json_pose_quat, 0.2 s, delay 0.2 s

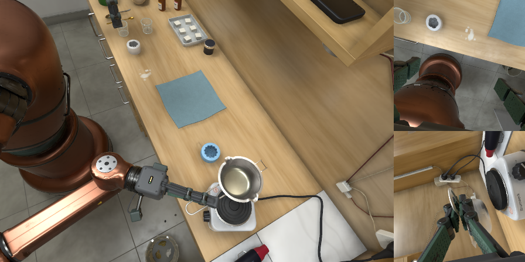R 535 -708 914, 74 -67 -3, -2 2 -100, 3. L 501 -100 1030, 0 0 -100, 0 -100 0, 138. Camera 428 -725 1438, 28 35 -89, 89 -45 10
{"right": {"position": [0.535, -0.708, 0.914], "rotation": [0.286, -0.290, 0.656, -0.636], "gripper": 0.003}, "left": {"position": [0.501, -0.100, 1.030], "rotation": [0.000, -1.000, 0.000, 0.001], "gripper": 0.138}}

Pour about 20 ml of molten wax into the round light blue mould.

{"right": {"position": [0.512, -0.677, 0.903], "rotation": [0.391, -0.395, 0.609, -0.566], "gripper": 0.000}, "left": {"position": [0.501, -0.101, 1.030], "rotation": [0.000, -1.000, 0.000, 0.000]}}
